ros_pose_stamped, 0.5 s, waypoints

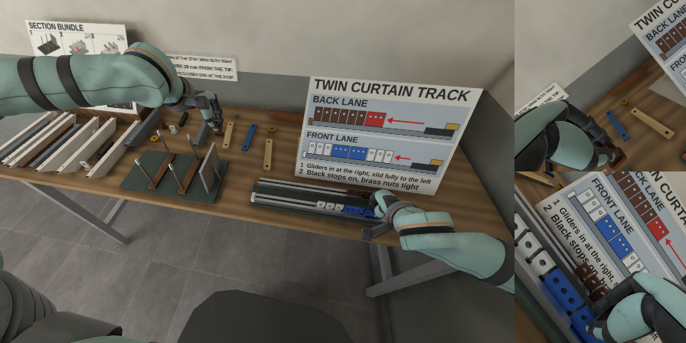R 435 -227 47, 17 -9 -98, 98 6 17, 0, tips 12 33 104, 18 43 105, 3 43 104. L 492 198 224, 1 -20 -98, -100 4 -2, 0, tips 13 -34 105, 18 -46 105, 4 -47 105. Base. Head 12 46. Camera 124 16 545, 60 14 -78, 20 -98 -2
right_pose: {position: {x: 0.4347, y: -0.2273, z: 0.0470}, orientation: {x: 0.686, y: 0.721, z: 0.026, w: 0.093}}
right_gripper: {position: 0.0000}
right_thumb: {thumb_x: 0.0121, thumb_y: 0.0329, thumb_z: 0.1041}
right_index: {index_x: 0.0177, index_y: 0.0431, index_z: 0.1052}
right_middle: {middle_x: 0.0029, middle_y: 0.0433, middle_z: 0.1043}
left_pose: {position: {x: 0.4923, y: 0.1977, z: 0.2244}, orientation: {x: 0.689, y: -0.717, z: 0.078, w: 0.067}}
left_gripper: {position: 0.0002}
left_thumb: {thumb_x: 0.0132, thumb_y: -0.0336, thumb_z: 0.1045}
left_index: {index_x: 0.0176, index_y: -0.0463, index_z: 0.1054}
left_middle: {middle_x: 0.0042, middle_y: -0.0466, middle_z: 0.1046}
base: {forward: 0.0000, left: 0.0000, turn_left: 0.000}
head: {pan: 0.201, tilt: 0.800}

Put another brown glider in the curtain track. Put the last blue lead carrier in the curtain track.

right_pose: {position: {x: 0.4347, y: -0.2134, z: 0.0465}, orientation: {x: 0.686, y: 0.721, z: 0.026, w: 0.093}}
right_thumb: {thumb_x: 0.0132, thumb_y: 0.0376, thumb_z: 0.1028}
right_index: {index_x: 0.0173, index_y: 0.0391, index_z: 0.1036}
right_middle: {middle_x: 0.0032, middle_y: 0.0413, middle_z: 0.1033}
left_pose: {position: {x: 0.4923, y: 0.1978, z: 0.2244}, orientation: {x: 0.689, y: -0.717, z: 0.078, w: 0.067}}
left_gripper: {position: 0.0001}
left_thumb: {thumb_x: 0.0149, thumb_y: -0.0427, thumb_z: 0.1015}
left_index: {index_x: 0.0173, index_y: -0.0392, index_z: 0.1028}
left_middle: {middle_x: 0.0042, middle_y: -0.0440, middle_z: 0.1035}
base: {forward: 0.0000, left: -0.0001, turn_left: 0.000}
head: {pan: 0.204, tilt: 0.799}
